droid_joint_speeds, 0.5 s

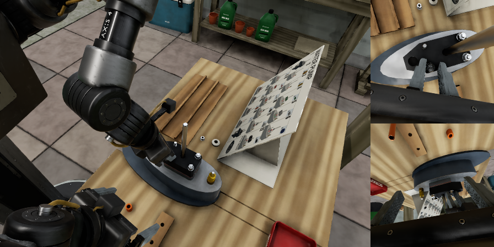R joints 96 27 -93 122 -53 -9 111, 469 -9 992, 17 56 -81, -96 29 0, 110. L joints 118 1 -129 121 -70 0 74, 474 172 945, 27 35 -90, 79 -61 0, 22. Torso joints 716. Base. Camera 602 -128 1468, -18 61 -77, 94 34 5

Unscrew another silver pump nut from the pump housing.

[0.00, 0.00, 0.00, 0.00, 0.00, 0.00, 0.00, 0.00, 0.03, 0.13, -0.02, 0.25, 0.11, -0.39, -0.59, 0.80, -0.002, 0.000, 0.000, 0.000]
